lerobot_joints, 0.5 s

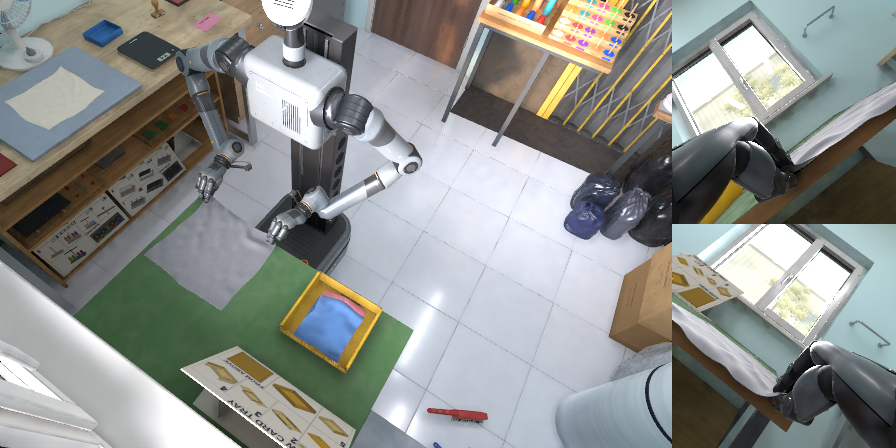R joints -9 64 -66 111 -92 -62 135, 361 -173 15, 74 10 -67, 66 10 75, 0, tips 17 37 122, 24 50 125, 6 47 123, -13 42 58. L joints -33 39 -37 110 -117 -38 135, 358 125 15, 74 -10 -66, -66 9 -75, 0, tips 17 -33 123, 24 -48 124, 6 -49 124, -13 -40 64. Torso joints 657. Base. Camera 894 627 1274, -48 -24 -84, -55 83 8
{"right_j1.pos": -9.0, "right_j2.pos": 64.3, "right_j3.pos": -65.6, "right_j4.pos": 110.8, "right_j5.pos": -92.1, "right_j6.pos": -62.2, "right_j7.pos": 134.7, "right_grip.pos": 0, "right_thumb_x.pos": 17.1, "right_thumb_y.pos": 36.6, "right_thumb_z.pos": 122.4, "right_index_x.pos": 23.7, "right_index_y.pos": 50.2, "right_index_z.pos": 124.8, "right_middle_x.pos": 5.6, "right_middle_y.pos": 46.7, "right_middle_z.pos": 123.1, "right_ring_x.pos": -13.5, "right_ring_y.pos": 42.2, "right_ring_z.pos": 58.0, "left_j1.pos": -33.5, "left_j2.pos": 39.1, "left_j3.pos": -37.1, "left_j4.pos": 110.1, "left_j5.pos": -116.8, "left_j6.pos": -38.5, "left_j7.pos": 135.4, "left_grip.pos": 0, "left_thumb_x.pos": 16.9, "left_thumb_y.pos": -32.7, "left_thumb_z.pos": 123.5, "left_index_x.pos": 23.6, "left_index_y.pos": -48.1, "left_index_z.pos": 123.8, "left_middle_x.pos": 5.6, "left_middle_y.pos": -49.2, "left_middle_z.pos": 123.7, "left_ring_x.pos": -13.2, "left_ring_y.pos": -40.4, "left_ring_z.pos": 63.6, "t1.pos": 657.0, "forward.pos": 0.0, "left.pos": 0.0, "turn_left.pos": 0.0}

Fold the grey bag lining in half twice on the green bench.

{"right_j1.pos": -9.1, "right_j2.pos": 68.1, "right_j3.pos": -63.3, "right_j4.pos": 118.1, "right_j5.pos": -83.0, "right_j6.pos": -57.3, "right_j7.pos": 128.5, "right_grip.pos": 0, "right_thumb_x.pos": 18.1, "right_thumb_y.pos": 42.8, "right_thumb_z.pos": 120.8, "right_index_x.pos": 22.7, "right_index_y.pos": 42.9, "right_index_z.pos": 122.8, "right_middle_x.pos": 5.6, "right_middle_y.pos": 43.4, "right_middle_z.pos": 122.0, "right_ring_x.pos": -13.5, "right_ring_y.pos": 42.6, "right_ring_z.pos": 56.4, "left_j1.pos": -37.6, "left_j2.pos": 34.6, "left_j3.pos": -32.2, "left_j4.pos": 116.4, "left_j5.pos": -108.6, "left_j6.pos": -27.7, "left_j7.pos": 123.3, "left_grip.pos": 0, "left_thumb_x.pos": 17.8, "left_thumb_y.pos": -40.4, "left_thumb_z.pos": 121.1, "left_index_x.pos": 23.6, "left_index_y.pos": -46.4, "left_index_z.pos": 123.2, "left_middle_x.pos": 5.6, "left_middle_y.pos": -47.3, "left_middle_z.pos": 122.7, "left_ring_x.pos": -13.2, "left_ring_y.pos": -41.3, "left_ring_z.pos": 61.6, "t1.pos": 656.8, "forward.pos": 0.0, "left.pos": 0.0, "turn_left.pos": 0.0}
